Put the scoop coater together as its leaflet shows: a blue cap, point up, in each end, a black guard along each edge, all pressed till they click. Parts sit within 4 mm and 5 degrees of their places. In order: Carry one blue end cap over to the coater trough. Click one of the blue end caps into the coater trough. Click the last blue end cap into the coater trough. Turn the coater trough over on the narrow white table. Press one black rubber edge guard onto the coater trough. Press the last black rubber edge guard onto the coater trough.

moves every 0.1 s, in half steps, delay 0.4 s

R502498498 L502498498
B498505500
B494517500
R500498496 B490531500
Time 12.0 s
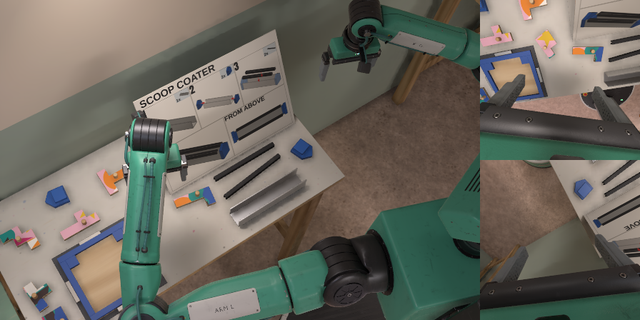C563 R585810471500600500403500476110e673785466 L471820396500600500597500524110e472804312

B486543500
B484549500
B484547500
B487539500
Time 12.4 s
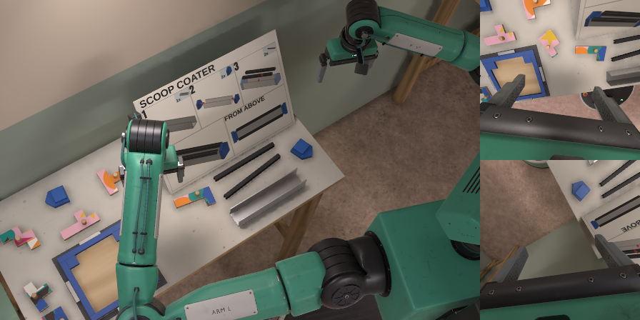C563 R579811468500600500403500476110e666785461 L466819393500600500597500524110e466805308

L512492503 B491527500
B496512500
hold
hold
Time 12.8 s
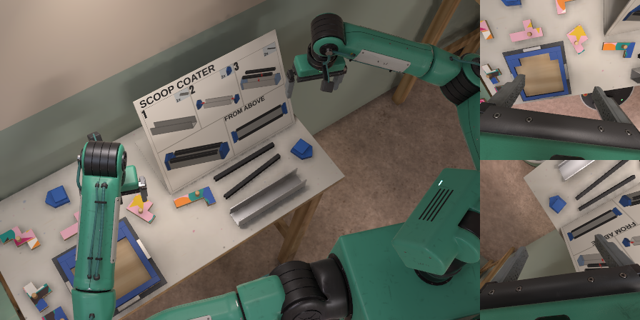C563 R559810455501600500403501476110e649785450 L446820381501600500597499524110e448804297

hold
hold
hold
hold
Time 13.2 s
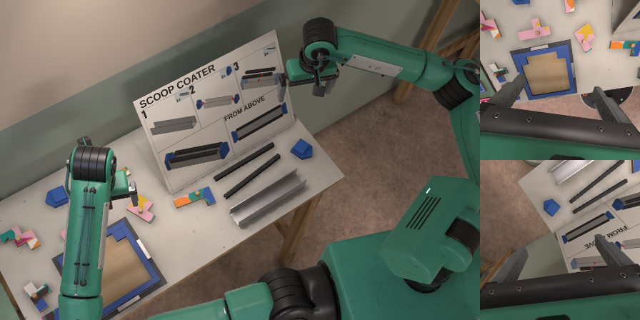C563 R559811455500600500403500476110e647785449 L446819380500600500597500524110e446804296

hold
R504502494500504500495 L500500502500500500494
R499506486500508500490e496486498 L490504505500498500487
R494514478500514500500e502478498 L481512512500496500500
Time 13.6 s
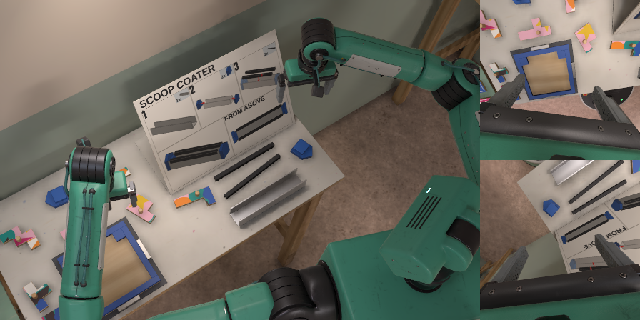C563 R557810454500600500403500476110e646785449 L444820379500600500597500524110e446804295

R494518472500522500495e502478498 L473518518500494500494
R491526465500528502500e502480498 L468522523500494500500
R491528461500532502496e498478496 L462524525500492502493
R491530459500532500500e490492497 L460526527502492502500
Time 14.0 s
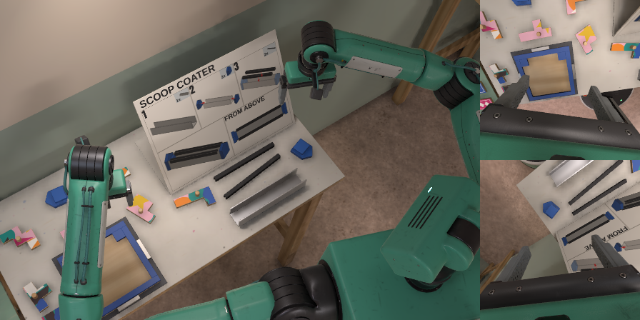C563 R557812452501600500402501482100e647782448 L442821381500600500597500526097e445803296

R489528459500532500495 L460526529502492502494
R489530459500534500500 L460526529500492500500
R491532461500534500495 L460526527500492500494
R491532461500532502500 L458526527502492502500
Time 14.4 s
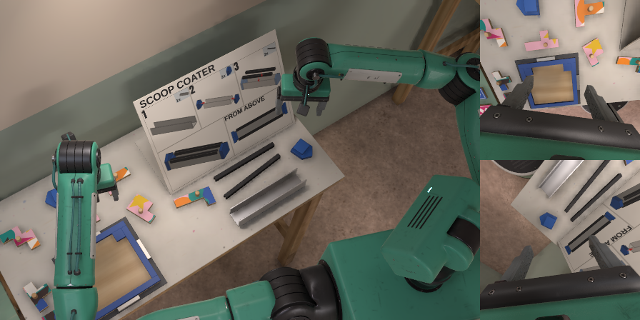C563 R555819444500600500400500505091e647778448 L434827387500600500595500531084e444798298

R491530457500532502495 L458526529502492502493
R489530457500532500500 L460526527500492502500
R489530459500532500495 L460524527500492502494
R491530461500532500500 L460526527502492500500
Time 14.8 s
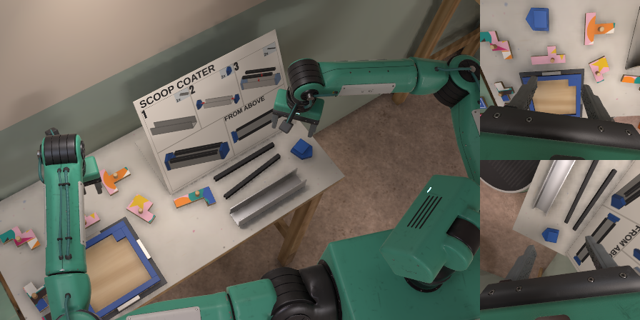C563 R552826435500600500405500530081e644781448 L424834394501600500593500537072e443790303

R491528461500532502495 L460526527502494500494
R491528459500532502500 L460526527502494502500
R491530457500532500500 L464526527502492502500
R491532459500532500500 L470530522500492502500
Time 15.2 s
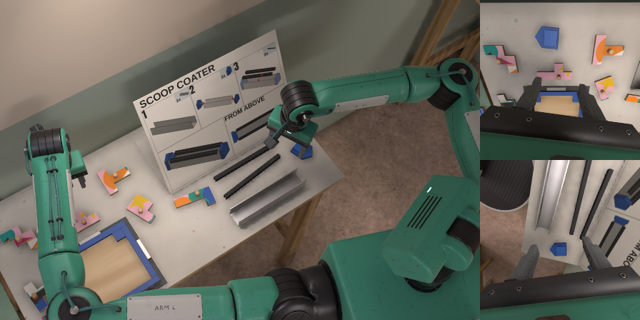C563 R549833426500600500415500553071e639784447 L414840400501600500591500542059e443782311

R491536463500530500500 L475536518
R491544469498524500500 L485542511500498500500
R494552474498520502500 L492546505
R497556484500512502500 L498546500e502502524
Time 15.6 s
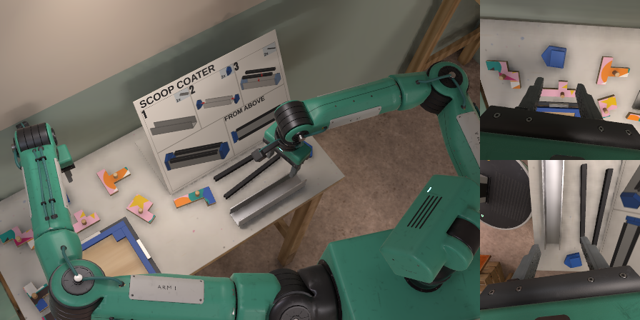C563 R546840418500600501431500572066e635786446 L406847406500600500588500547053e443776322

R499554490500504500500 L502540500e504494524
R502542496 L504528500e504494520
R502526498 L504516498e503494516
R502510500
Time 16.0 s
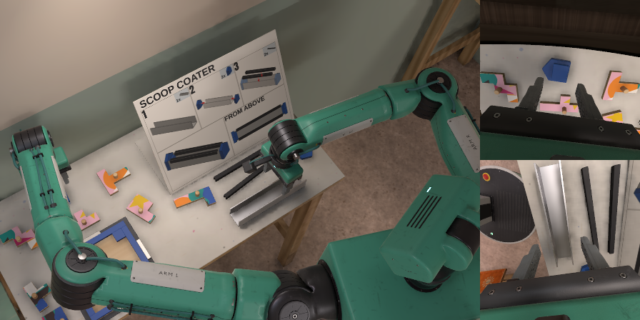C563 R544852412500600500443500582066e631793445 L403858408500600499588500548053e444777328

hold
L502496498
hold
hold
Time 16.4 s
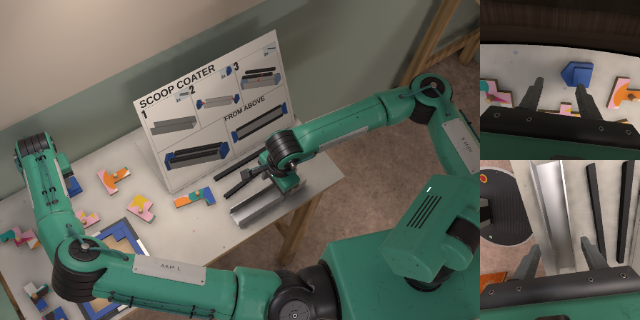C563 R544859412500600500443500582066e631796445 L403863408500600500588500548053e444775330

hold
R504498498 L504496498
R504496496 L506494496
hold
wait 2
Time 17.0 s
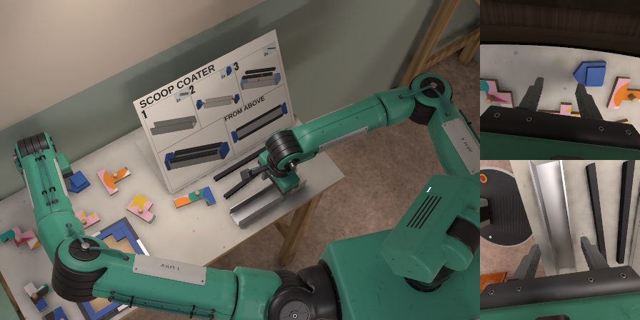C563 R544859412500600500443500582066e631796445 L403863408500600500588500548053e444775330

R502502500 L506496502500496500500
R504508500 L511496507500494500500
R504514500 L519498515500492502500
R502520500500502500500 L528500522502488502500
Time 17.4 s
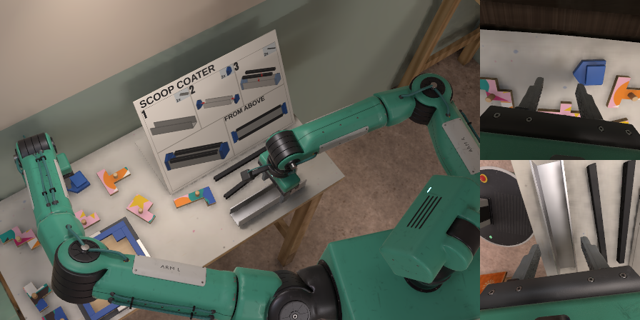C563 R544858412500600500443500582066e631796445 L403863408500600500588500548053e444775330

R500526500 L532502530502484500500
R502530498 L535502531500482500500
R502532500502500502500 L535504531500484500500
R502530500 L530510528500486500500
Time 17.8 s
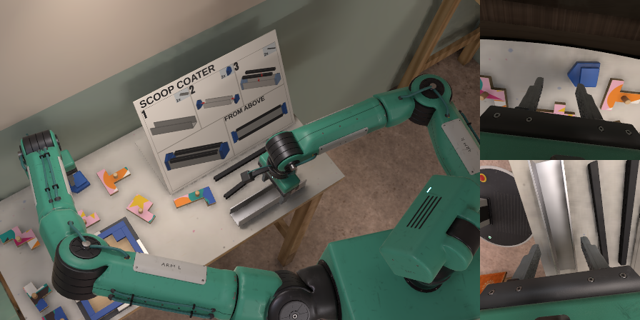C563 R544862412500600500443500582066e631798445 L407863411499600500584500554053e445774332

R502526498 L519520517500490500500
R502522498 L508526505
R500516500 L504522500
R500508500 L504512498e503500516
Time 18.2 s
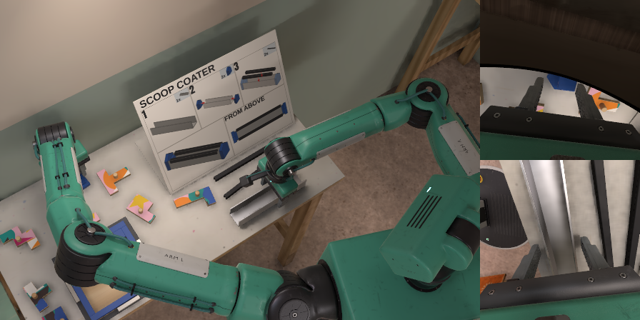C563 R544869412500600501444499583066e631802445 L413865418500600500577500564053e446773339

R502502500 Le503498514
L502498498
hold
hold
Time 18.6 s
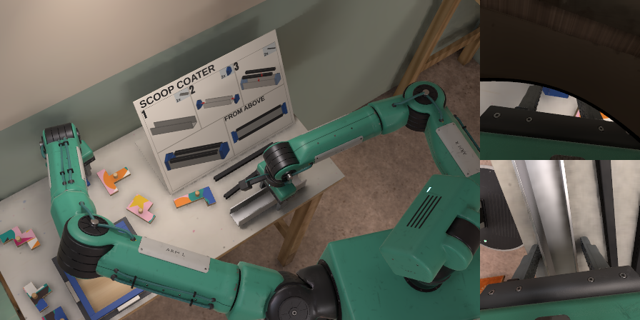C563 R544873412500600501444499583066e630804444 L414870419500600500576500565053e446773341

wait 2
R504498498500500500460 L504496498500500500460
R502498498500500500460 L504496498500500500460
R502498500500500500460 L502496498500500500460
R502498500500500500490 L502496498500500500490
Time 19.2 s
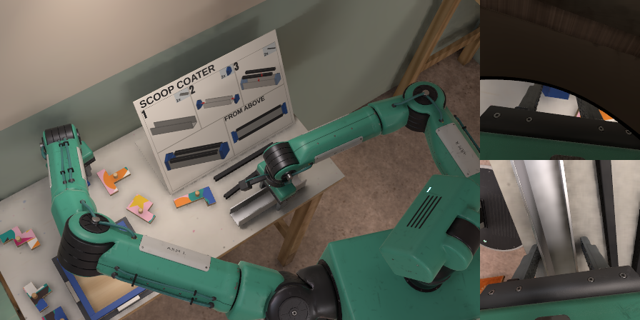C563 R544873412500600501444499583066e630804444 L414870419500600500576500565053e446773342

R502498500500500500490 L502496500500500500490
R502498498500500500490 L502496500500500500490
hold
hold
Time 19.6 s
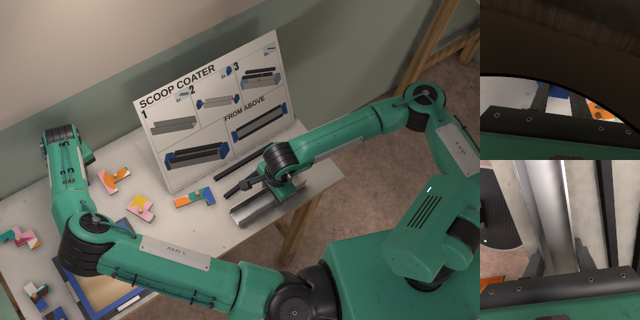C563 R544873412500600500444500583044e630804444 L414870419500600500576500565032e446773342

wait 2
R502492498 L506488496
R502482498 L507476491
R502464498500500502500 L509458485
R504452500 L511444481502502502500
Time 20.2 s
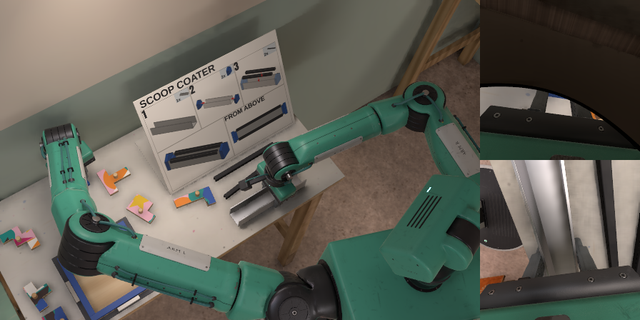C563 R544873412500600500444500583044e630804444 L414870419500600500576500565032e446773342

R504446500498500504500 L516436477500506502500
R502448500495500508500 L520438476500510500500
R502456502493502513500 L526454478500518500500
R502466504491502515500 L530472478498524500500
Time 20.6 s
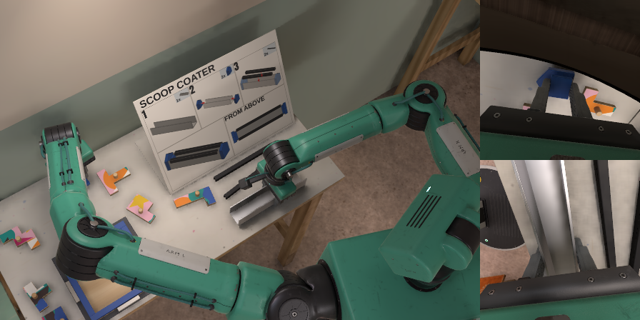C563 R544868412499600500444499583044e631800445 L415864418500600500576500565032e446770335

R500474506489502517500 L532482479498528500500
R500480506490502521500 L534486479500530500500
R502484506488502523500 L536490479500532500500
R502484506488502523500 L536492477500532500500
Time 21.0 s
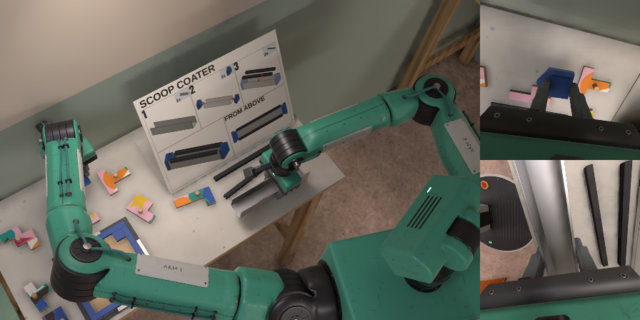C563 R544858413492600496444499583044e637798447 L420853413499600501582500557032e445769326

R502484506488502523500 L536494477500532500500
R502484506488502523500 L534492479500534500500
R502484506486504523500 L534492477498534498500
R503484508486504523500 L536492477500532498500
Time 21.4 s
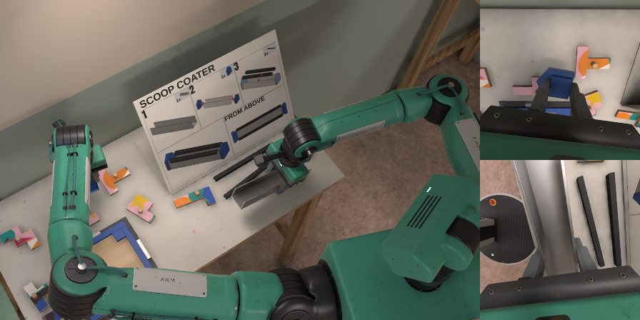C563 R544854414477597488446498584044e647803449 L427851409499600501593501536032e444772318

R503484508488502523500 L536492477500532500500
R502484506488502523500 L536492477500532500500
R502482506488502523500 L536492479500532500500
R505482508488502523500 L536494479500532500500
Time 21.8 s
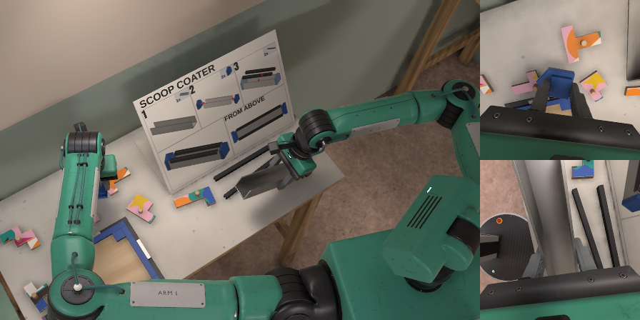C563 R544851416460589479448497586044e657810449 L434850404500600501599500511032e444777311

R504482506488502523500 L534494477498532500500
R504482506488504523500 L534494477498532500500
R505482508488504523500 L536492477500532500500
R503482508486502523500 L536492477500534500500
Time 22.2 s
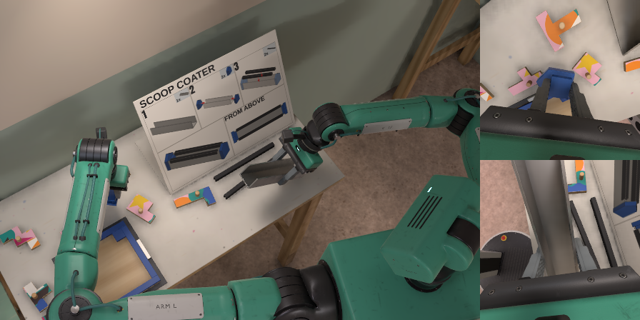C563 R544848418445579472450496587044e666818448 L442849400500600501599500486032e444784306

R503482508486502523500 L534494477500534500500
R505482508488502523500e527534484 L534494477500532500500
R507482507488502523500e527534482 L536492477500532500500
R505480508488502523500 L536492477500532500500
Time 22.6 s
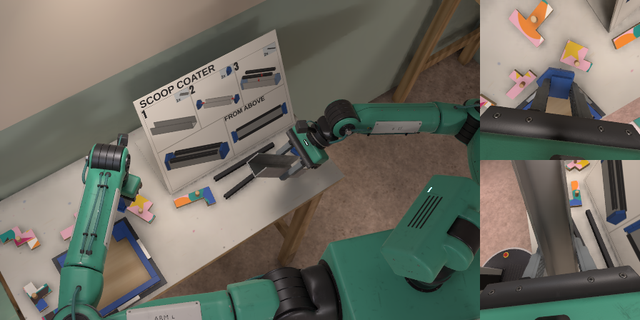C563 R544844420432565467453496588044e674826445 L449848395500600501592500462032e444795301

R505480510488504523500 L537496481500532500500
R505480508488504523500 L539498487498532500500
R507480507486502523500 L544498495498532500500
R507480507486502523500 L546498502500534500500
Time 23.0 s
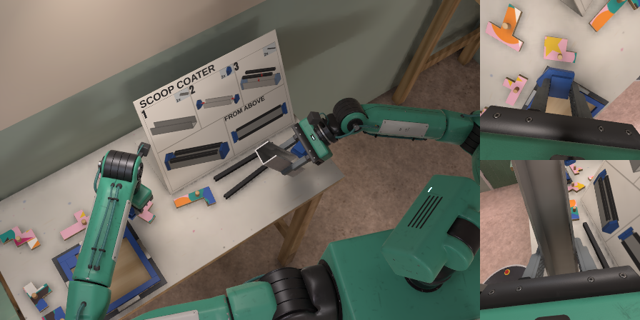C563 R545841422421549462455497589044e680834441 L456847391500600501580500440032e445805298

R507480507488504525500 L549502506500534500500
R507480507490504523500 L549502510500532498500
R507482511490504521500 L549502510502532498500
R507484511489506519500 L549502510502532500500e501420534
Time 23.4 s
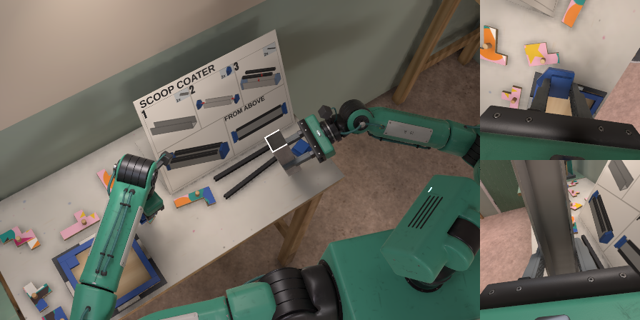C563 R545837424414530460457498590044e683843435 L465847389500600500562500422032e444802299

R509488511491512517500 L549502508500532500500
R509490515495516512500 L549502508500532500500
R511492517499520508500 L549502510502532500500
R511496517498522504500 L551504510502532498500
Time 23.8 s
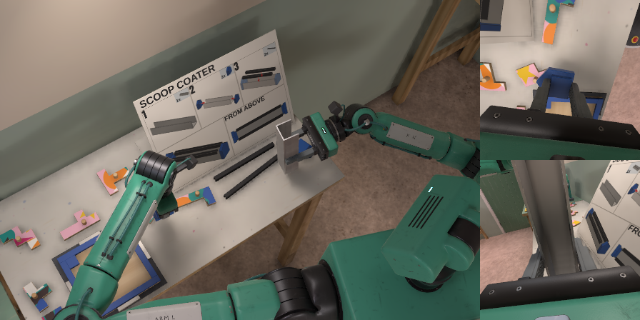C563 R547833427409512461460499592044e685853429 L475848392501600500541500409032e444784305

R514500519498524502500 L551504510500534498500
R514500521500526502500 L549502510500534500500
R514500519500526502500 L549502510500532500500
R515500517500526500500 L549504508500532500500
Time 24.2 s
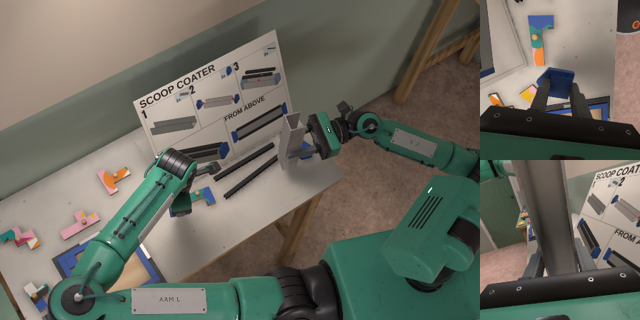C563 R548832430404504473473500596044e689855426 L486849394500600500517500401032e445770315

R515498517502526500500e515506487 L551504510502532500500
R515496515502524502500e492568448 L551502510502532498500
R515498517500526502500e478590431 L551502510500532498500
R516500521500528502500 L549504510500532500500
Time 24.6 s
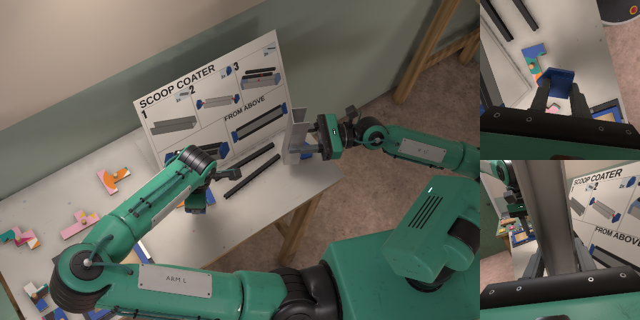C563 R551833435400503492492500600044e697848428 L496851397500600499491499400032e448760327

R516500523500528502500 L549504510500534500500
R516502521500526502500 L549502510500534500500
R516500519500526502500 L547502510502532500500
R516500519500528502500 L547504508502532498500
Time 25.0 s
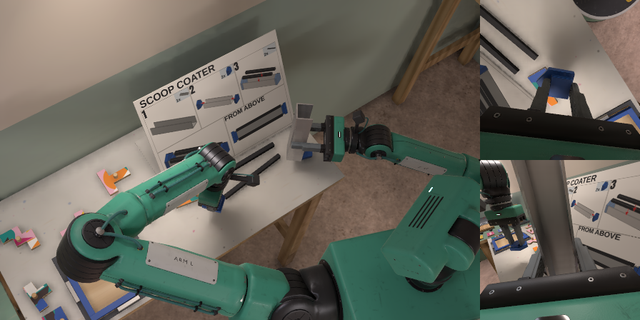C563 R554833439401502512512499599044e694864415 L507852399501600499467500406032e452754339

R516500519500528502500 L549504508500532498500
R516500519500526502500e448548430 L549504510500532500500e525496556
R518502519500524500500e438546423 L549506510500532500500
R515504517500524500500e431544415 L545510510500530500500
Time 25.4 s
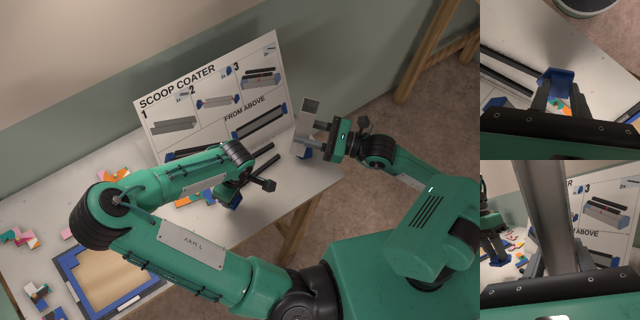C563 R557833444405501531531500595044e686878400 L518853402500600500444500417032e457751351

R513510513500522502500e429538411 L537520507502524500500
R513520511500518502500e433530409 L530534504502520500500
R511528507500514500500e452520424 L520544502500514498500
R506530506502510500500e471512444 L512548501500506500500
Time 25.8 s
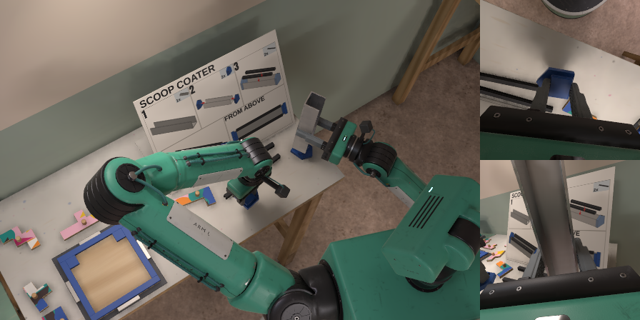C563 R561834449413501549549500587044e673888383 L528855404500600499425500433032e463749363

R504524502e483506461 L506538500500502500500
R502514500500502500500e488504475 L504522500
Re491502491 L502510498
R502500498
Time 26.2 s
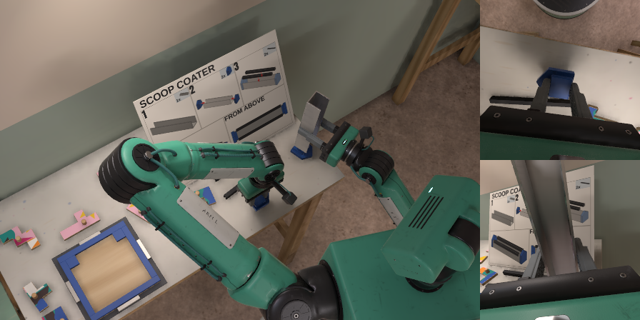C563 R563839451420500560560500580044e663893367 L533863405501600499417500444032e467754373

hold
R502496498500500502500
hold
R502498498
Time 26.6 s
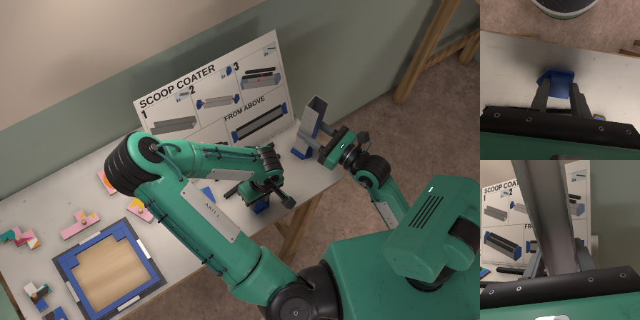C563 R563843452421501561561500579044e661893363 L534868405501600499417500444032e468755375

hold
L502498500
hold
hold
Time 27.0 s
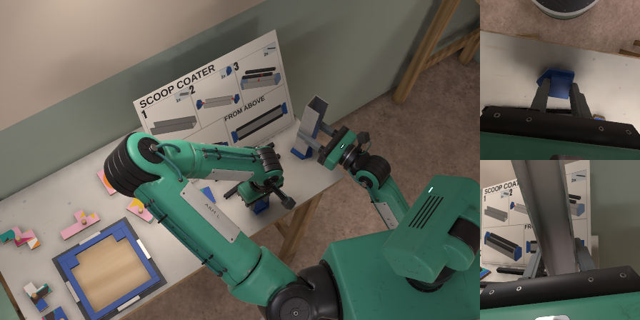C563 R563843452421500561561500579044e661893363 L534868405501600499417500444032e468755375

hold
L502502498
L502506498502500500500
L500508500
L500510500
L502508498
hold
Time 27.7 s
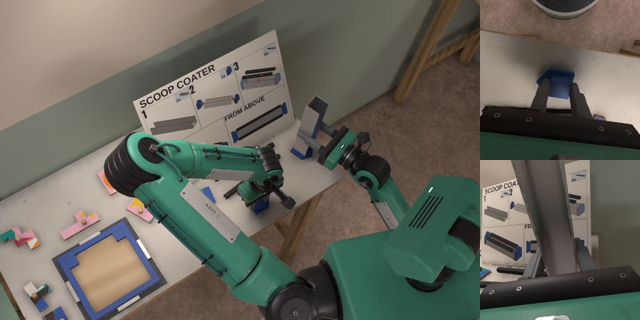C563 R563843452421500561561500579044e661893363 L534869406501600499417500444032e468756375

L502498498
hold
hold
hold
